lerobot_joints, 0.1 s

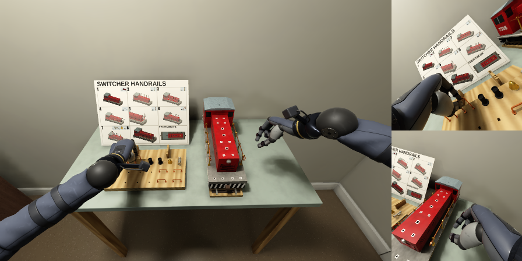R joints 71 71 -71 117 -111 50 -122, 535 -231 977, 4 42 -90, 100 0 5, 4, tips 15 32 125, 16 60 125, 6 43 74, -10 40 66, -21 39 59. L joints 28 50 -44 120 3 -65 64, 570 228 875, 43 0 -90, -90 -6 -43, 0, tips 15 -39 124, 17 -53 125, 6 -44 66, -10 -41 60, -21 -40 54. Torso joints 655. Base. Camera 135 -2 1375, 76 -2 -65, -2 -100 0
{"right_j1.pos": 71.2, "right_j2.pos": 71.2, "right_j3.pos": -70.6, "right_j4.pos": 117.5, "right_j5.pos": -110.6, "right_j6.pos": 50.4, "right_j7.pos": -121.7, "right_grip.pos": 5, "right_thumb_x.pos": 15.4, "right_thumb_y.pos": 32.5, "right_thumb_z.pos": 124.9, "right_index_x.pos": 15.8, "right_index_y.pos": 60.4, "right_index_z.pos": 125.4, "right_middle_x.pos": 6.5, "right_middle_y.pos": 43.3, "right_middle_z.pos": 74.2, "right_ring_x.pos": -9.6, "right_ring_y.pos": 39.8, "right_ring_z.pos": 66.4, "right_little_x.pos": -21.0, "right_little_y.pos": 39.4, "right_little_z.pos": 59.4, "left_j1.pos": 28.1, "left_j2.pos": 49.6, "left_j3.pos": -44.1, "left_j4.pos": 120.2, "left_j5.pos": 2.8, "left_j6.pos": -64.7, "left_j7.pos": 63.5, "left_grip.pos": 0, "left_thumb_x.pos": 15.2, "left_thumb_y.pos": -38.7, "left_thumb_z.pos": 124.0, "left_index_x.pos": 16.7, "left_index_y.pos": -52.9, "left_index_z.pos": 125.2, "left_middle_x.pos": 6.5, "left_middle_y.pos": -43.8, "left_middle_z.pos": 66.1, "left_ring_x.pos": -9.7, "left_ring_y.pos": -40.7, "left_ring_z.pos": 59.9, "left_little_x.pos": -21.0, "left_little_y.pos": -40.1, "left_little_z.pos": 54.3, "t1.pos": 654.8, "forward.pos": 0.0, "left.pos": 0.0, "turn_left.pos": 0.0}

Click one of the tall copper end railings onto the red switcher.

{"right_j1.pos": 71.2, "right_j2.pos": 71.3, "right_j3.pos": -70.6, "right_j4.pos": 117.5, "right_j5.pos": -110.6, "right_j6.pos": 50.4, "right_j7.pos": -121.7, "right_grip.pos": 5, "right_thumb_x.pos": 15.5, "right_thumb_y.pos": 32.2, "right_thumb_z.pos": 124.1, "right_index_x.pos": 15.3, "right_index_y.pos": 60.0, "right_index_z.pos": 125.3, "right_middle_x.pos": 6.4, "right_middle_y.pos": 43.5, "right_middle_z.pos": 73.7, "right_ring_x.pos": -9.6, "right_ring_y.pos": 39.7, "right_ring_z.pos": 66.5, "right_little_x.pos": -20.8, "right_little_y.pos": 39.4, "right_little_z.pos": 59.5, "left_j1.pos": 28.3, "left_j2.pos": 49.7, "left_j3.pos": -43.9, "left_j4.pos": 120.7, "left_j5.pos": 3.2, "left_j6.pos": -65.2, "left_j7.pos": 63.3, "left_grip.pos": 0, "left_thumb_x.pos": 15.9, "left_thumb_y.pos": -43.3, "left_thumb_z.pos": 122.7, "left_index_x.pos": 17.4, "left_index_y.pos": -48.4, "left_index_z.pos": 123.7, "left_middle_x.pos": 6.4, "left_middle_y.pos": -43.7, "left_middle_z.pos": 65.9, "left_ring_x.pos": -9.8, "left_ring_y.pos": -41.2, "left_ring_z.pos": 59.4, "left_little_x.pos": -20.6, "left_little_y.pos": -40.1, "left_little_z.pos": 54.3, "t1.pos": 654.8, "forward.pos": 0.0, "left.pos": 0.0, "turn_left.pos": 0.0}
